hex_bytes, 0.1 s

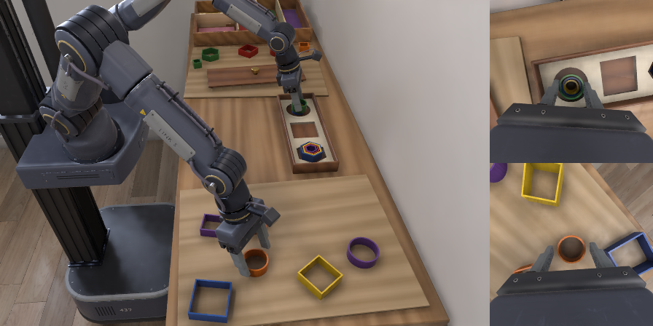R 12 708 485, 25 95 -16, -55 1 -83, 71. L 164 707 1064, 29 95 -5, -19 0 -98, 47. Base. Camera 750, -1 67 74, 100 1 0

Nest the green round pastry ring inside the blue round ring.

7FA8008138008008005A27F97FF8208008008009D4800800800
